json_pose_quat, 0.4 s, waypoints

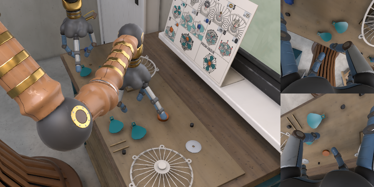R 542 -164 100, 1 0 -100, 91 41 1, 62, tips 0 -47 179, 146 0 158, 0 35 179, -145 0 158. L 443 189 139, 0 0 -100, 95 -32 0, 30, tips 0 25 179, 146 0 157, 0 -25 179, -146 0 157. Base. Camera 230 -881 819, 33 68 -65, 90 -43 0
{"right": {"position": [0.542, -0.164, 0.100], "rotation": [0.004, 0.545, 0.839, 0.003], "gripper": 0.062, "thumb": [0.000, -0.047, 0.179], "index": [0.146, 0.000, 0.158], "middle": [0.000, 0.035, 0.179], "ring": [-0.145, 0.000, 0.158]}, "left": {"position": [0.443, 0.189, 0.139], "rotation": [0.000, 0.812, 0.584, -0.002], "gripper": 0.030, "thumb": [0.000, 0.025, 0.179], "index": [0.146, 0.000, 0.157], "middle": [0.000, -0.025, 0.179], "ring": [-0.146, 0.000, 0.157]}, "base": [0.000, 0.000, 0.000]}

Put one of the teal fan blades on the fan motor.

{"right": {"position": [0.527, -0.197, 0.079], "rotation": [0.001, 0.568, 0.823, -0.001], "gripper": 0.035, "thumb": [0.000, -0.027, 0.179], "middle": [0.000, 0.025, 0.179], "ring": [-0.146, 0.000, 0.157]}, "left": {"position": [0.443, 0.188, 0.139], "thumb": [0.000, 0.025, 0.178], "index": [0.147, 0.000, 0.157], "ring": [-0.146, 0.000, 0.158]}}
